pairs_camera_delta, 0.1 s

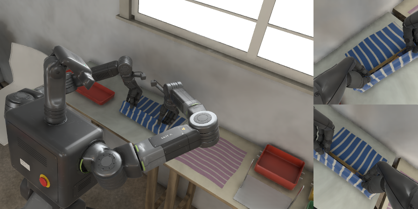R 16 82 1346, -44 84 32, 42 -12 90, 0, tips 15 41 124, 21 52 126, 4 50 126, -12 47 122, -28 49 109. L -122 6 1426, -23 96 18, -55 3 -83, 0, tips 17 -41 125, 23 -53 126, 4 -47 124, -12 -47 122, -28 -49 109. Base. Camera 1757, 7 -77 -64

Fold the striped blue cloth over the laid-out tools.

R: position x=+0 y=-1 z=-1 rotation rx=+0.2 ry=+0.0 rz=+0.0 thumb thumb_x=+1 thumb_y=+13 thumb_z=-4 index index_x=-1 index_y=-11 index_z=-4 middle middle_x=+0 middle_y=-4 middle_z=-2 ring ring_x=+0 ring_y=+0 ring_z=+0 little little_x=+0 little_y=+0 little_z=+0 | L: position x=+0 y=-2 z=-1 rotation rx=+0.2 ry=+0.1 rz=-0.1 thumb thumb_x=+0 thumb_y=-15 thumb_z=-6 index index_x=-3 index_y=+14 index_z=-5 middle middle_x=+1 middle_y=+2 middle_z=-1 ring ring_x=+0 ring_y=-1 ring_z=+0 little little_x=+0 little_y=-1 little_z=+0 | base forward=+0 left=+0 turn_left=+0.0
